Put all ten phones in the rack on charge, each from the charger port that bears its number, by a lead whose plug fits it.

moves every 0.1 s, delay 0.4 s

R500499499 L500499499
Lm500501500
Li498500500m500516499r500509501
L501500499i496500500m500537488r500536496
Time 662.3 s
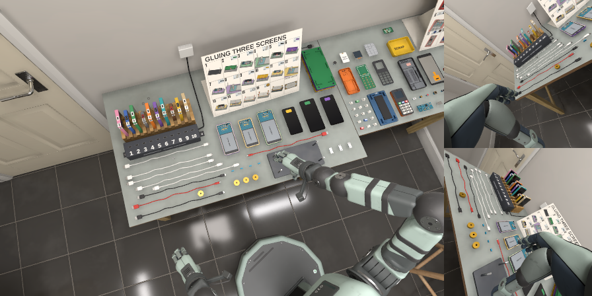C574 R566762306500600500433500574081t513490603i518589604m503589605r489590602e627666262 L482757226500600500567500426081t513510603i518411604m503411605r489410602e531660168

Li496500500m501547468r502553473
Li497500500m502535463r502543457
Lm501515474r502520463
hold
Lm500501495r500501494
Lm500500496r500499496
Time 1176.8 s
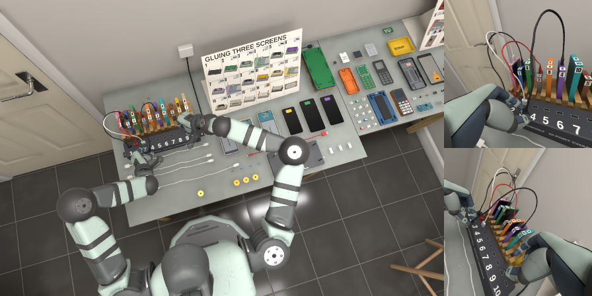C574 R470767343483598486429498570013t513521604i513558605m505536562r492534555e559706306 L435782326529579554588500453004t513473605i514449606m506462552r491463546e412693266

R496518501501497499500
R497512502501498499500
R498506501
hold
R500500499500500500500
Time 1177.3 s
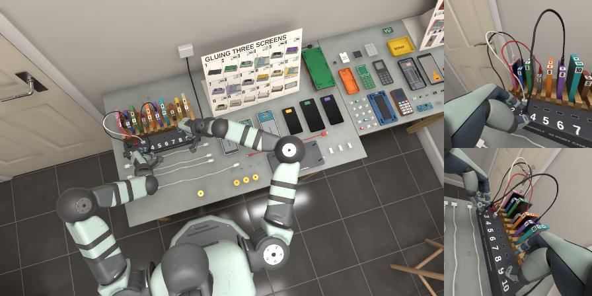C574 R470779342489598485422501563013t513521604i513558605m505536562r492534555e557710308 L435782326529579554588500453004t513473605i514449606m506462552r491463546e412693266

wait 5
R500498499
Lt500490497
hold
hold
hold
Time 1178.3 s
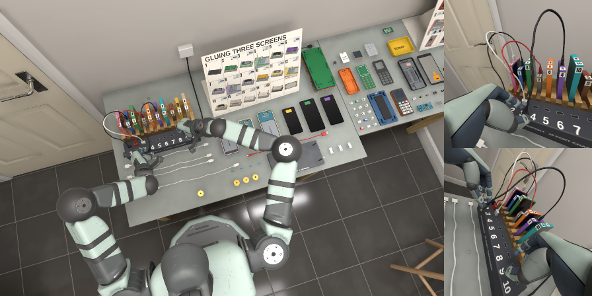C574 R470781343490598486421501562013t513521604i513558605m505536562r492534555e555711309 L435782326529579554588500453004t513473605i514449606m506462552r491463546e412693266

hold
B500499500
B497491500
B493477500
B489464500
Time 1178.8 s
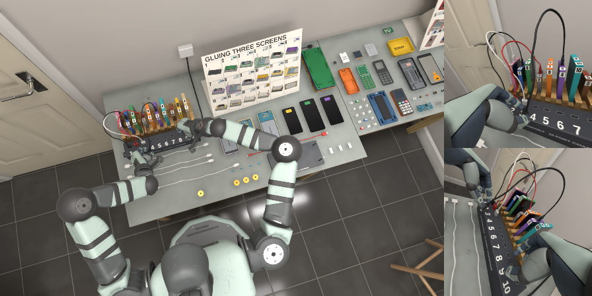C574 R470781343490598486421501562013t513521604i513558605m505536562r492534555e555711309 L435782326529579554588500453004t512473604i514449606m506462552r491463546e412693266

B489461500
B491468500
B495483500
hold
hold
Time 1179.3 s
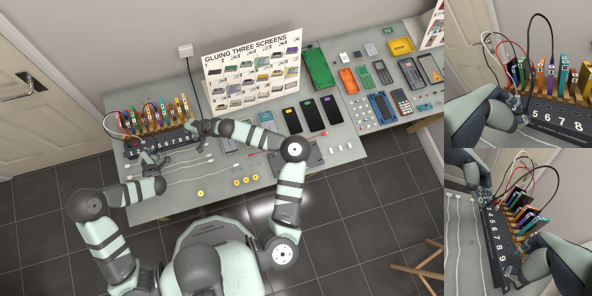C574 R483781343490598486421501562013t513521604i513558605m505536562r492534555e568711309 L448781326529579554588500453004t512473604i514449606m506462552r491463546e426693266

hold
hold
hold
hold
Lt502490497
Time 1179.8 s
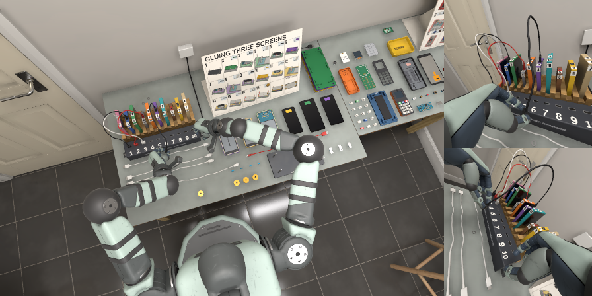C574 R485781343491599486421501561013t513521604i513558605m505536562r492534555e572711309 L450782326529579554588500453004t512473604i514449606m506462552r491463546e429693265

hold
hold
hold
hold
hold
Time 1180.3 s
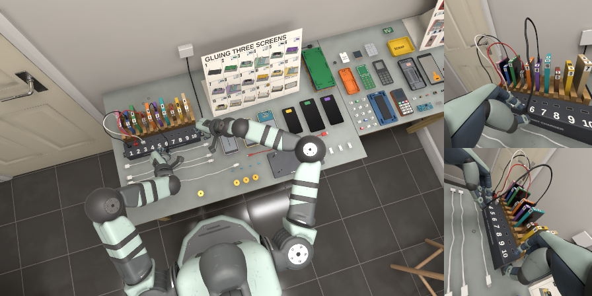C574 R487781343490598486421501562013t513521604i513558605m505536562r492534555e572711309 L452782326529579554588500453004t513473604i514449606m506462552r491463546e430693266

R499499499 L499499499501498500500
R498499500 L497500498502496500500
R496499500500499500500 L495500499503494499500
R495500500 L494500499504492499500
R494500500500499500500 L492500500506490499500
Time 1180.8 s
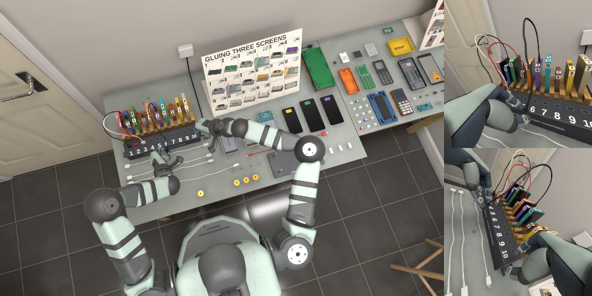C574 R487781343490598486421501562013t513521604i513558605m505536562r492534555e572711309 L452782326529579555588500453004t513473604i514449606m506462552r491463546e430693266

R493500501500499500500 L492500500506489499500
R493499501 L492500500506488499500e521505510
R493500501501499500500 L492501501506488499500e526502509
R494500501501499500500 L492501502506488499500e529501508
R494501501500499500500 L492500503506488499500e528502506
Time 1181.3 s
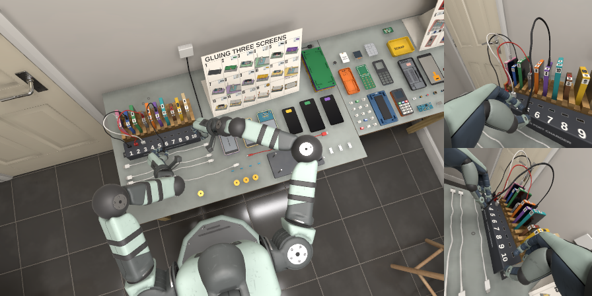C574 R484781344490598486420501561013t513521604i513558605m505536562r492534555e570711309 L449782326522574564594502465004t513473604i514449606m506462552r491463546e434694268

R493500500500499501500 L492500504506488499500e527503506
R493499500500498501500 L492501504506488499500e524505505
R493499501 L492502504506488499500
R493500501 L492502503506488499500
R493499501501499500500 L492501504505488499500
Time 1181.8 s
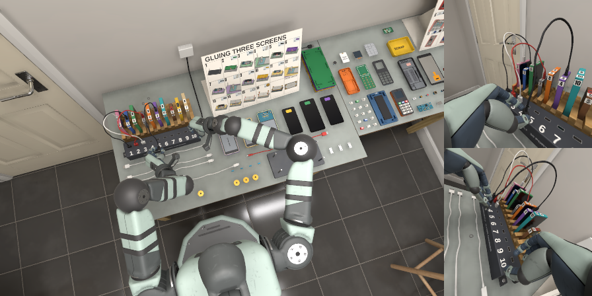C574 R481782345490599486419501559013t513521604i513558605m505536562r492534555e566712310 L444782328509566574599502486004t513473604i514449606m506462552r491463546e447696272

R493499501 L492502505504488499500e514510505
R494500501500499500500 L493503506502488500500e518508504
R494500501500499500500 L493503507501488500500
R494500501 L493505509500487500500
R493500501500499500500 L493506510500487500500
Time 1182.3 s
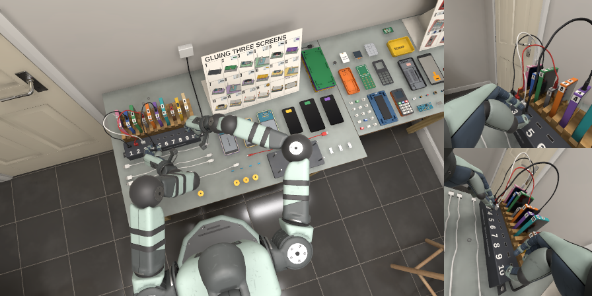C574 R477782346490599486418500557013t513521604i513558605m505536562r492534555e563713310 L439783331493559581600500508004t513473604i514449606m506462552r491463546e455700275

R493500500 L493508509500489500500
R494500500500499500500 L494507508500493500500
R496499500 L496507506
R497499499501499500500 L498505504500499500500
L499503501
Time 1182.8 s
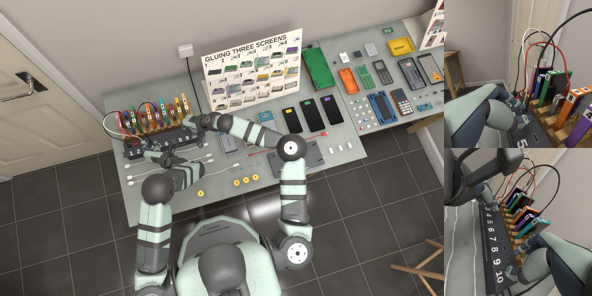C574 R474782347490598485417500556013t513521604i513558605m505536562r492534555e559713311 L435786336475558578595500530004t513473604i514449606m506462552r491463546e461706278

hold
R500499499
hold
hold
hold
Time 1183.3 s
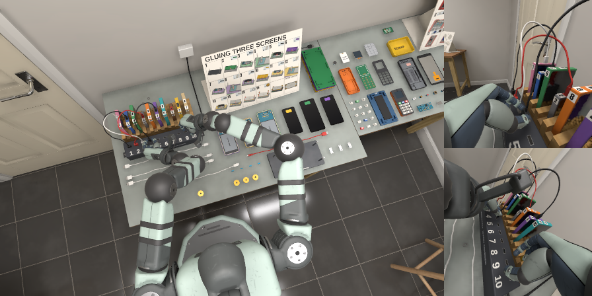C574 R473782347490599486416500555013t513521604i513558605m505536562r492534555e557713311 L434789339472558576594500534004t513473604i514449606m506462552r491463546e462712279

hold
L500500498
L500501498
L499502499
L499502499
L500501499
L500501499
L500501499
L500501499
L500502499
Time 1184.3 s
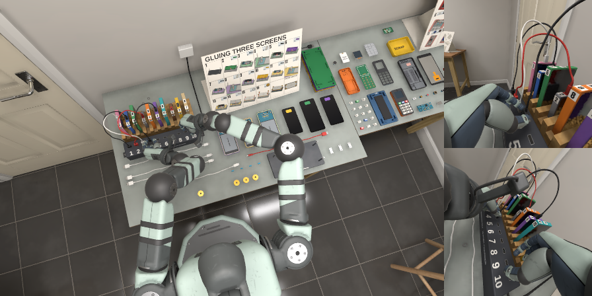C574 R472782347490599486416500555013t513521604i513558605m505536562r492534555e557713311 L433790339472558576594500534004t513473604i514449606m506462552r491463546e462712280

L500502499
L500499499t502488496i501511496
Lt501486495i501513495
hold
Lt501487496
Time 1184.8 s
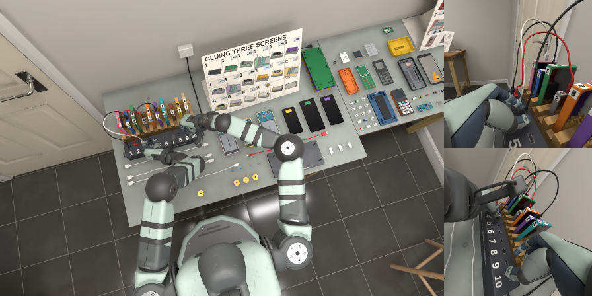C574 R473782347490599486416500555013t513521604i513558605m505536562r492534555e557713311 L434790339472558576594501534004t513473604i514449606m506462552r491463546e463713280

hold
hold
Lt501489496i502512496
Lt501489497i502511497
L500501499t502484494i503516494r500501501
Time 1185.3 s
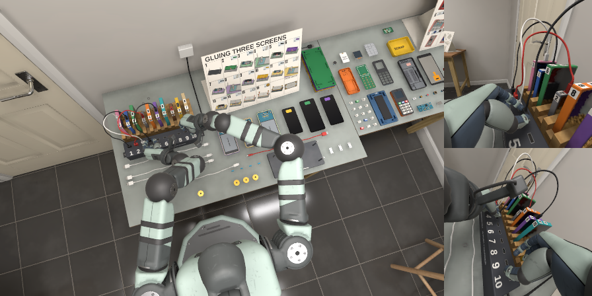C574 R472782347490599486416500555013t513521604i513558605m505536562r492534555e557713311 L434790339472558576594500534004t513472604i513449606m506462552r491463546e463713280

L500502499t502482494i503518493
L500503499t502482493i503519492
L500503500t502479492i504522491
L500503500t503475489i505525488
L500503499t503472486i506529485
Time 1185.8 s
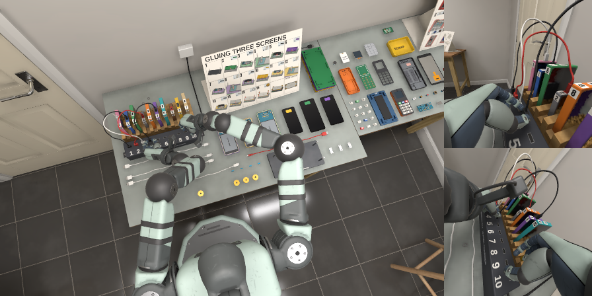C574 R473782347490599486416500555013t513521604i513558605m505536562r492534555e557713311 L434791339472558576594500534004t513472604i513449606m506462552r491464547e463713280

Lt503469484i507531482
Lt504466481i508534479
L500503499t504465480i508536477
L500504499
hold
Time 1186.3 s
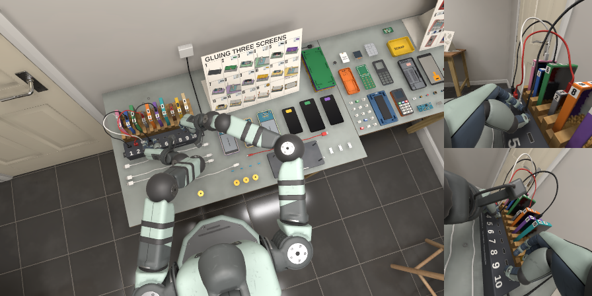C574 R473782347490599486416500555013t513521604i513558605m505536562r492534555e557713311 L433791339472558577594501534002t514471604i513450606m506462552r491464547e463714280

hold
hold
L500504499
L500506499
L500507499
Lt502466480
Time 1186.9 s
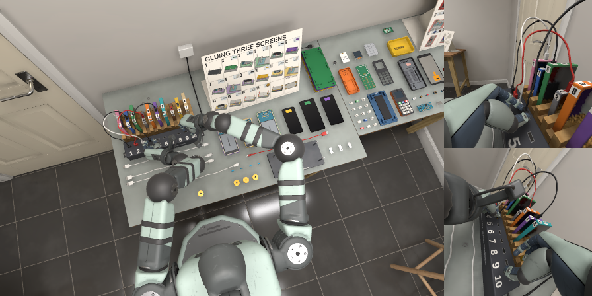C574 R473782347490599486416500555013t513521604i513558605m505536562r492534555e557713311 L433791339472558577594501534002t514471604i513449606m506462552r491464547e463714280

L501506499
L501507500
hold
L500507500t500467481
hold
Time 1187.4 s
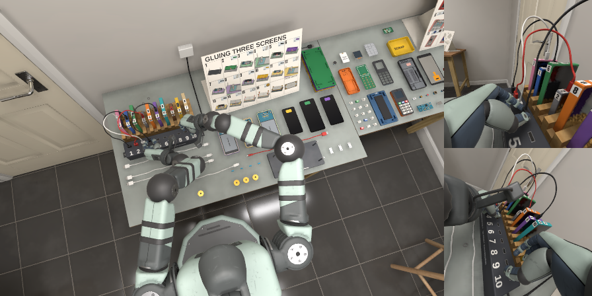C574 R473782347490599486416500555013t513521604i513558605m505536562r492534555e557713311 L433792339471557577594501534002t515470604i513449606m506462552r491464547e463715280

L501508499
hold
hold
L500507500
hold
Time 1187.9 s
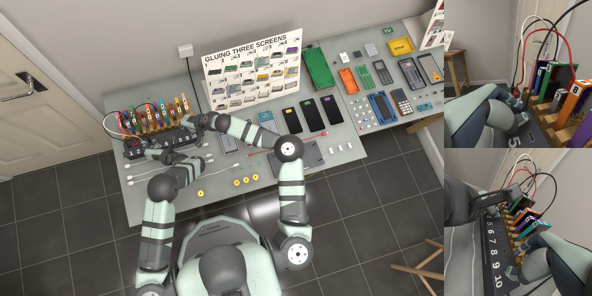C574 R473782347490599486416500555013t513521604i513558605m505536562r492534555e557713311 L433792339471557577594501534002t515470603i513449606m506462552r491464547e463716280

L500508500
hold
Lt499467482i507537476
hold
hold
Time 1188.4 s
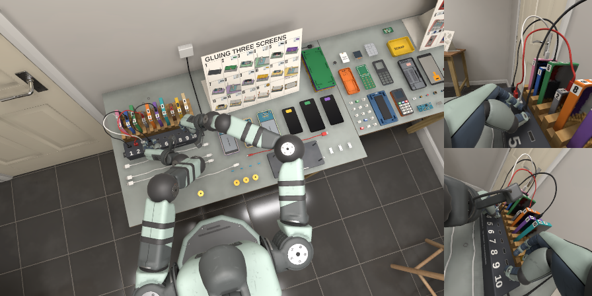C574 R473782347490599486416500555013t513521604i513558605m505536562r492534555e557713311 L433792339471557577594501534002t515470603i513449606m506462552r491464547e463716280

L500506499
hold
hold
hold
hold
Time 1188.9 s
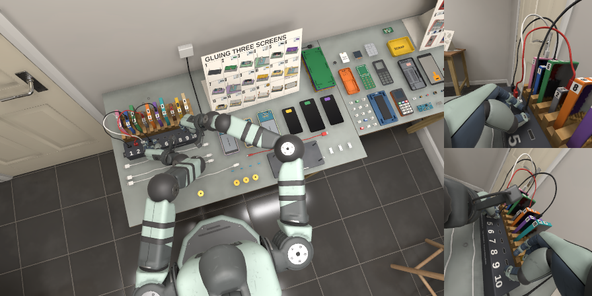C574 R473782347490599486416500555013t513521604i513558605m505536562r492534555e557713311 L434793339472557577594501534002t514471604i514449606m506462552r491464547e463716280

L499501500
L499502500t501474487i505530484
Lt500491497i501511496
L499502499t501500500i501500500
Lt501500500i501499500
Lt500501500
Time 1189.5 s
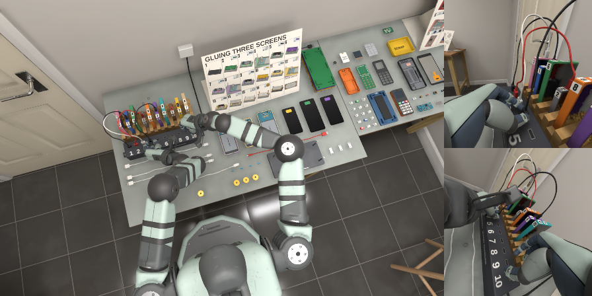C574 R473782347490599486416500555013t513521604i513558605m505536562r492534555e557713311 L434793339472558577594501534002t512471604i514449606m506462552r491464547e463716280

Li499500500
Lt500502500i499498500
Lt500503499i499496499
Lt500503499
Lt500502500i500496500
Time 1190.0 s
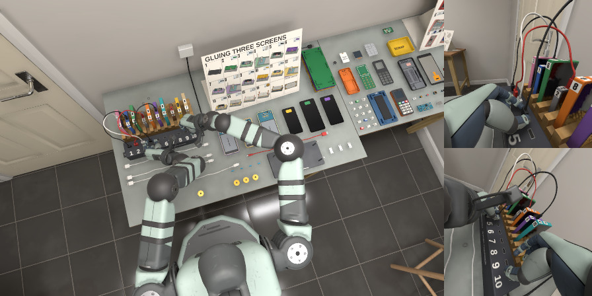C574 R472782347490599486416500555013t513521604i513558605m505536562r492534555e557713311 L434793339472558576594500534006t513474604i514447606m506462552r491464547e463716280

hold
hold
L500497496t500499500i500497501
L502494493t500500501i499498500m500501510r501502508
L504490489t501496500i500504499
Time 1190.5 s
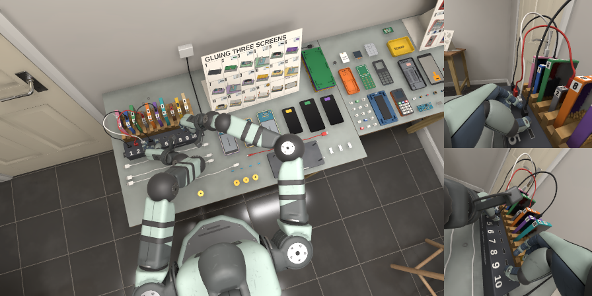C574 R473782347490599486416500555013t513521604i513558605m505536562r492534555e557713311 L434793339472558576594500534010t512477604i514445605m506462552r491464547e463716280

L506488486t500501501i499501500m500499506r500500505
L506485484t500501500m500500502r500500502
L506484483i499498500
L505484483499502500500t500501500i500499500e504481494
L505486483498505501500e507479492
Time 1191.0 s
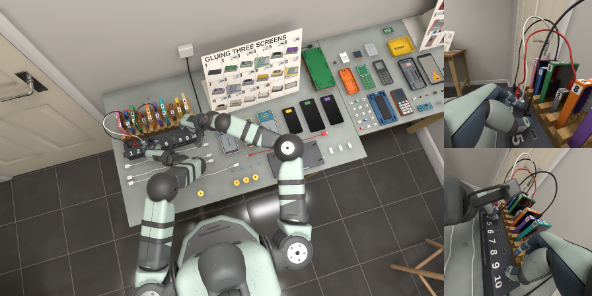C574 R472782347490599486416500555013t513521604i513558605m505536562r492534555e557713311 L435791337472558576594500534009t513476604i513444605m506464560r492466553e463713280

L505488483496508501500
L505489483493511501500t500501500
L504488484492512501500
L504489485493513501500
L504490485493513502500
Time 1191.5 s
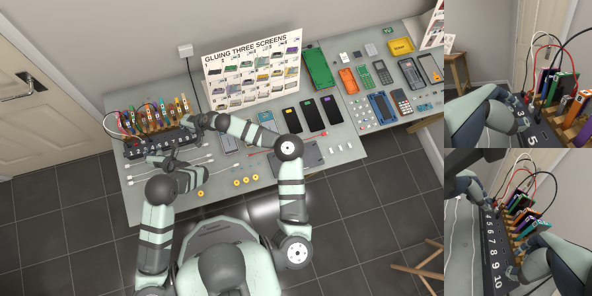C574 R472782347490599486416500555013t513521604i513558605m505536562r492534555e557713311 L438784329474559577595501531011t512477604i513444605m506464562r492466555e465703277

L504491485493513502500
L504492486493512501500
L503494488494510501500
L502496491495508501500
L502497493496506501500
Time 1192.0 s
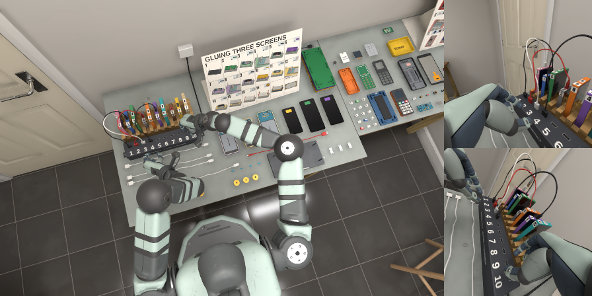C574 R472782347490599486416500555013t513521604i513558605m505536562r492534555e557713311 L441778321489568573599506509011t512478604i513444605m506464562r492466555e462692271

hold
hold
L500499499
hold
hold
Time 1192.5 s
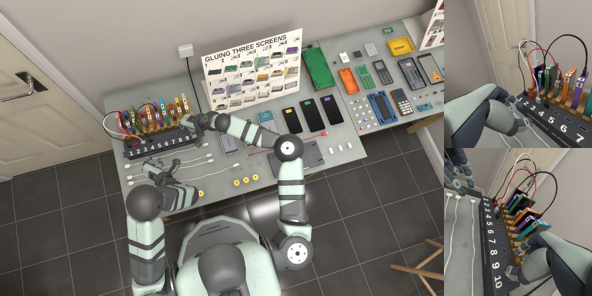C574 R472782347490599486416500555013t513521604i513558605m505536562r492534555e557713311 L443776316499575566599509491012t512478604i513444605m506464562r492466555e458685267

hold
B501498497
B502494490
B505487478
B507479466
B509472455
B511466445
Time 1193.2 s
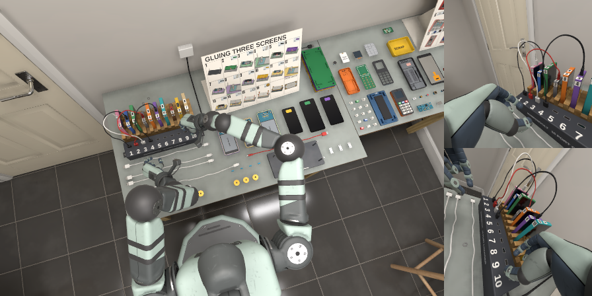C574 R474782348491599486417500556013t513521604i513558605m505536562r492534555e559713311 L444776317500575566599508490012t512478604i513444605m506464562r492466555e459685268

B513460436
B513455429
B514452424
B514451420
B515450418
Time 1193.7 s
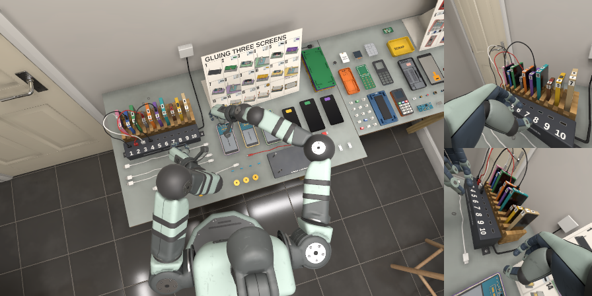C574 R512782361488599488428500569013t513521604i513558605m505536562r492534555e589713310 L477776336511575565596508473012t512478604i513444605m506464562r492466555e483685285

B515449417
B515450419
B514452423
B513455429
B512460435
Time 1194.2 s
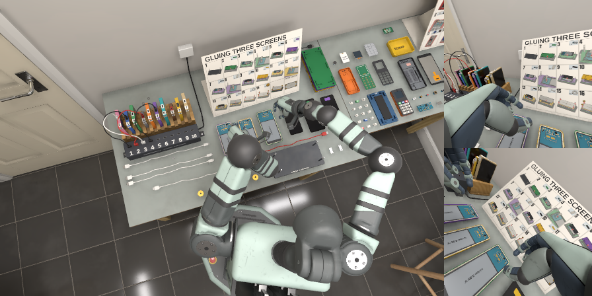C574 R580782368485599492450500587013t513521604i513558605m505536562r492534555e639713297 L539776354529575559585508447012t512478604i513444605m506464562r492466555e530685303

B510466444
B509472453
B508478464
B506485476
B503493488
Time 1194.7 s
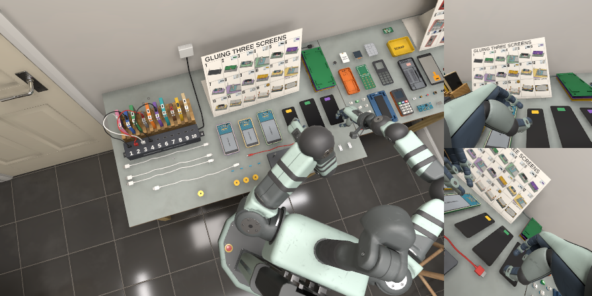C574 R634782359483598495471499596013t513521604i513558605m505536562r492534555e672713279 L591776354542575551570509429012t512478604i513444605m506464562r492466555e566685307

hold
hold
hold
hold
hold
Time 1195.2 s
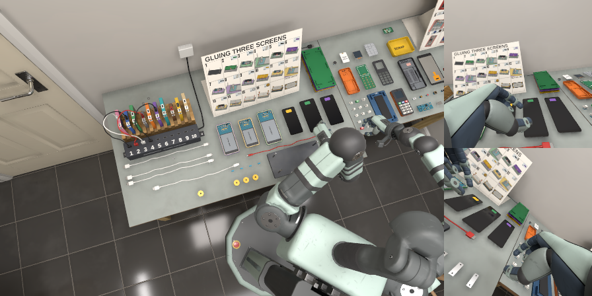C574 R655782352483599497481500598013t513521604i513558605m505536562r492534555e688713266 L612776351546575547563509423012t512478604i513444605m506464562r492466555e587685307

hold
hold
hold
L499499499500502502500
L500499500500505505500
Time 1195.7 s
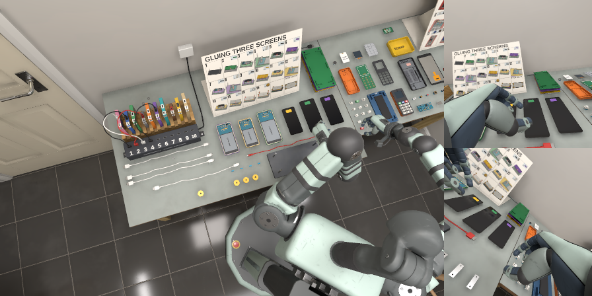C574 R655782352483599497480500598013t513521604i513558605m505536562r492534555e688713266 L612776352547575547563509423012t512478604i513444605m506464562r492466555e587685307

L500499500500508507500
L499499500500510509500
L499499500499512512500
L500498501499513513500
L501499501500514513500
